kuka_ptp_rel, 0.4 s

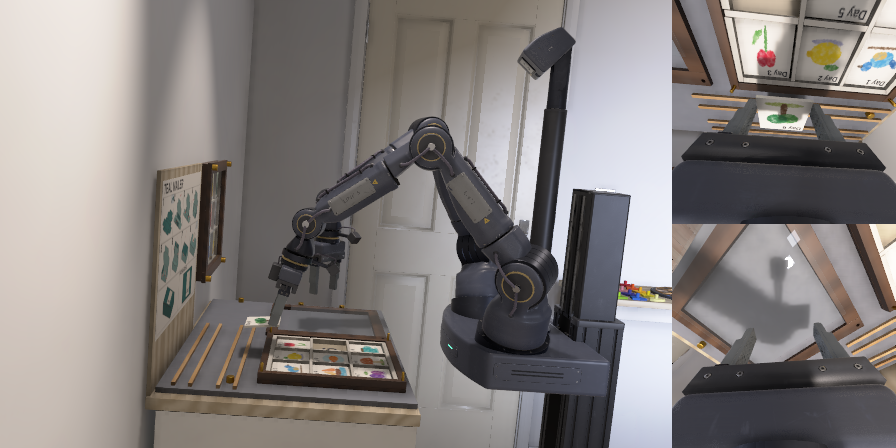R joints -33 39 -30 96 -2 52 45, 484 -138 959, 0 0 -100, 57 82 0, 81. L joints -32 50 -31 85 1 38 10, 592 117 939, 27 0 -96, -1 100 -1, 76. Torso joints 536. Base. Camera 521 1636 1332, -3 -99 -11, -100 2 8

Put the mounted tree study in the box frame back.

R: PTP_REL {A1 0.03, A2 0.06, A3 0.02, A4 -0.04, A5 0.02, A6 -0.01, A7 -0.01}
L: PTP_REL {A1 -11.20, A2 -6.65, A3 -4.26, A4 16.60, A5 -0.16, A6 -2.72, A7 4.56}
L: GRIP(71.7)
